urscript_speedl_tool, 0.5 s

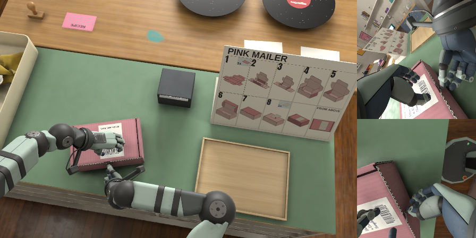R -216 1053 261, -48 36 80, 8 93 -37, 7, tips 14 28 105, 20 47 105, 5 48 105, -8 34 56. L -209 1007 310, 0 100 0, -96 0 -27, 41, tips 15 -13 105, 17 -66 105, 3 -67 106, -11 -66 102. Base. Camera 1100, 1 92 38, 100 -1 0

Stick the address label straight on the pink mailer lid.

speedl(in_tool([0.000, 0.000, 0.000, 0.00, 0.00, 0.00]), a=5) # right
rq_move(241) # right
set_thumb([-0.005, 0.008, 0.001]) # right
set_index([0.000, 0.000, 0.000]) # right
set_middle([0.000, 0.000, 0.000]) # right
set_ring([0.000, 0.000, 0.000]) # right
speedl(in_tool([-0.133, -0.022, 0.002, 0.00, 0.00, 0.00]), a=5) # left
rq_move(128) # left
set_thumb([-0.003, -0.001, 0.000]) # left
set_index([0.000, 0.000, 0.000]) # left
set_middle([0.000, 0.000, 0.000]) # left
set_ring([0.000, 0.000, 0.000]) # left
set_base([0.000, 0.000, 0.000])
